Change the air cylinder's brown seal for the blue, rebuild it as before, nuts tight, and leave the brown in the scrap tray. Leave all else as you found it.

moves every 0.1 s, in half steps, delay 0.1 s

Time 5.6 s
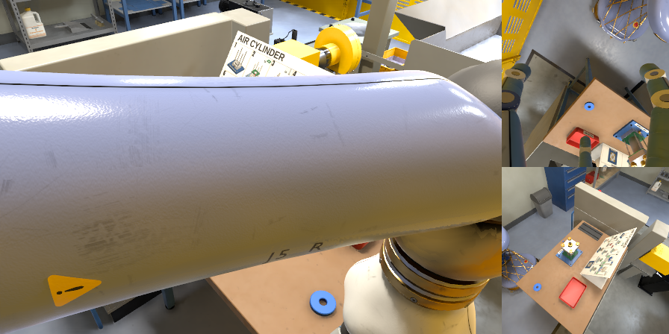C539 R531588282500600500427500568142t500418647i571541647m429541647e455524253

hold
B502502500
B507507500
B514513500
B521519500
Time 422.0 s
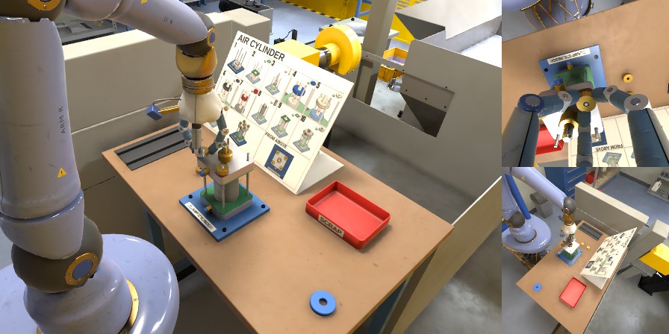C539 R478621406500600500507500600019t500484644i516508645m484507645e446523340

R502498502500436500500t500522486i468483475m533484475
R502498502500412500500t500522487m532485476
R500498500500406500500i468483476m532485477
R500498500500406500500
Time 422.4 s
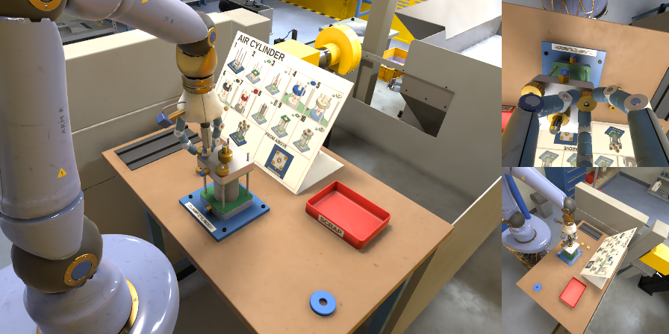C539 R478621406500600500450500587019t500484644i516508645m484508645e446523340

R500500500500412500500
R500500500500438500500
hold
R500498500500496500500t500521488i468484476
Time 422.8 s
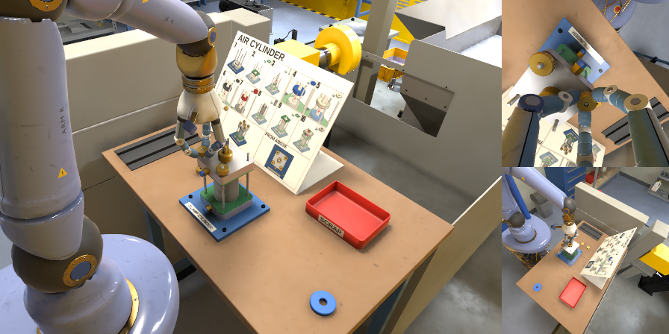C539 R478621406500600500417500556019t500484644i516508645m484508645e446523340

hold
R500500500t500519489i470486479m529486480
Rt500509496i485493493m514493493
Rt500499500i500499500m500500501
Ri501500500m499500500
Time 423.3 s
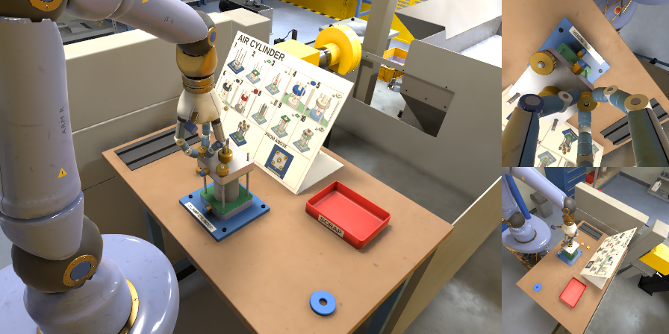C539 R478621406500600500417500556020t500483644i517509646m483508645e446523340

Rt500499499i501500499m499501499
Rt500499499i501501499m499501499
Rt500498500i501501500m498501500
Rt500498500i501501500m499501500
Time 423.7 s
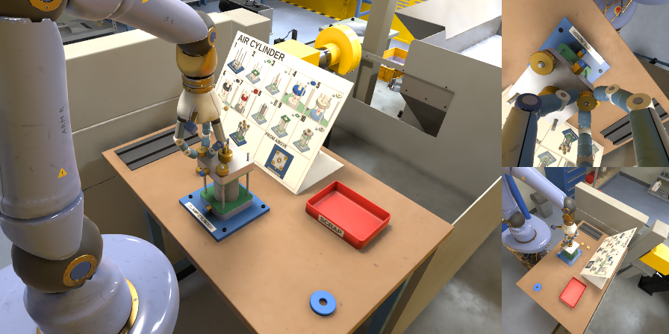C539 R478621406500600500417500556025t500481644i519510645m481510645e446523340

Ri501501500m499501500
R500498500500528500500t500497501i502502500m498502500
R500498500500564500500t500496502i502502501m498502501
R500500500500586500500t500496502i502502501m498502501
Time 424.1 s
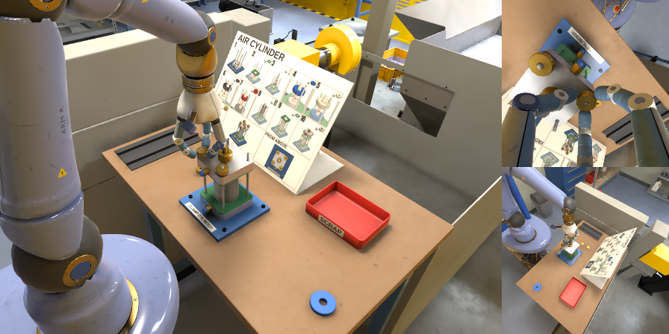C539 R478621406500600500427500568030t500478645i521511646m480511645e446523340

R500500500500594500500
R500500500500594500500t500498501
R500500500500590500500
R500500500500562500500
